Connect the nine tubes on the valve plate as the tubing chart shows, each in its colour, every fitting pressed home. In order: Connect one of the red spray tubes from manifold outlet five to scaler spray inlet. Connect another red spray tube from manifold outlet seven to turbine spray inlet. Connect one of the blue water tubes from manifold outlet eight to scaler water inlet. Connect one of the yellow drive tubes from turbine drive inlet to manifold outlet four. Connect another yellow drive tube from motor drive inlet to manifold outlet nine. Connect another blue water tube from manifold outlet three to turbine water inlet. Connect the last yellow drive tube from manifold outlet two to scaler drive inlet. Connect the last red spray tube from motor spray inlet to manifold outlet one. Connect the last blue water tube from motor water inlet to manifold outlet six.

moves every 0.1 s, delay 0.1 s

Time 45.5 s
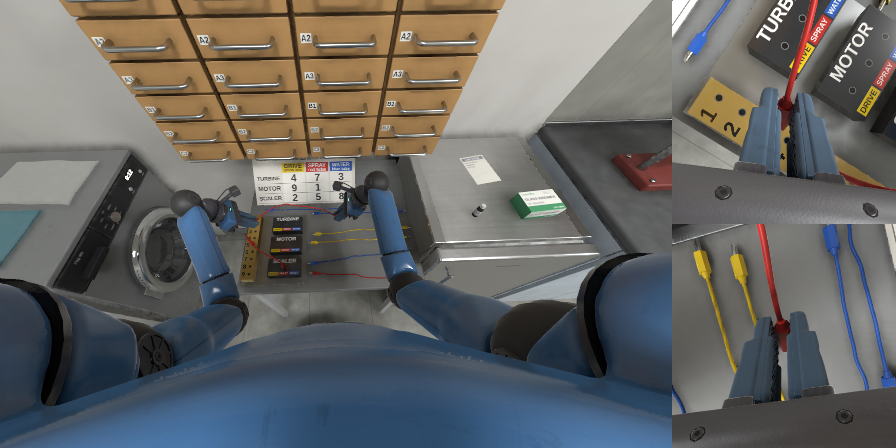C560 R496682364444583503504499600012e545646284 L425674351552580529546502411012e431650267

R461495497501503517500 L477500482508493485500
R460495498501503517500 L484502479508493486500
R461496498501503516500 L491503478509493486500
R462496499502503516500 L499504477509493486500
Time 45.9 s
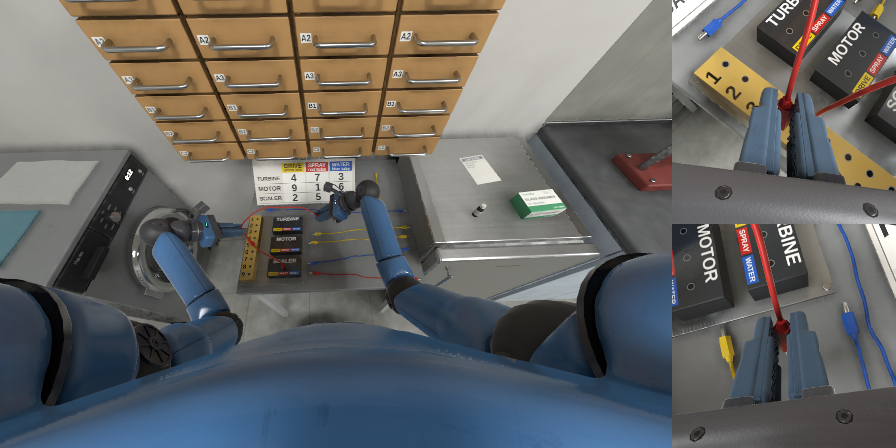C560 R481680363427568505507500600012e544647282 L417674344563565542554501416012e430651261

R463496499502503517500 L506504476510494486500
R466497499502502516500 L512505477510494487500
R470497499502502514500 L514506479509495489500
R473498499502502512500 L514505482508495490500
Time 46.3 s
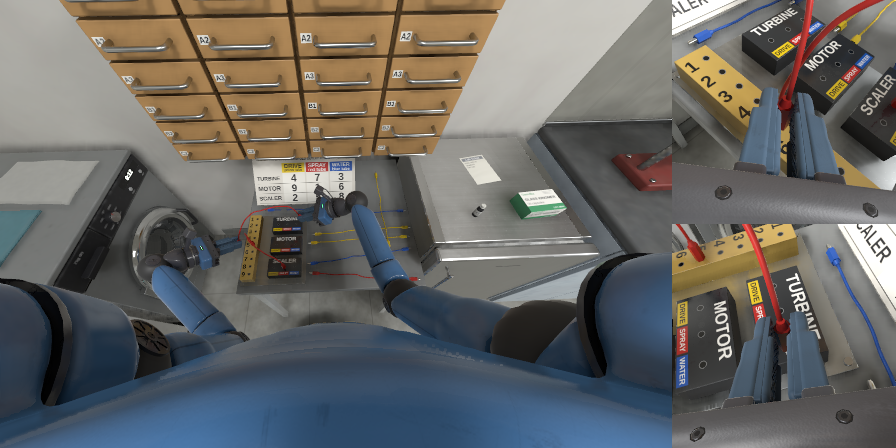C560 R464678362413548509511500599012e541647281 L418676333570543557563501422012e438654250

R476500498501502510500 L512505485506496491500
R483506499501502507500 L509509489504498494500
R490511500501501504500 L505514493503499497500
R496512500 L503514496
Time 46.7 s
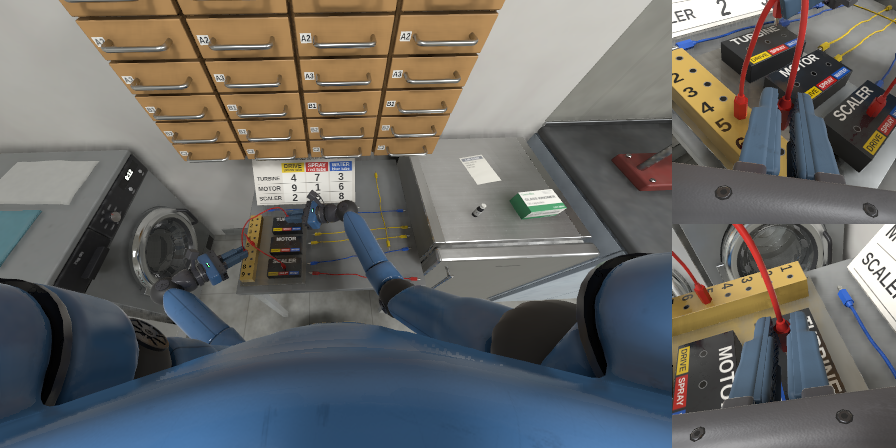C559 R453680362407534513514500599012e538647282 L424680326571527565568500426012e446654243

R499510500500500501500 L501510499
R500506500 L500505500
hold
hold
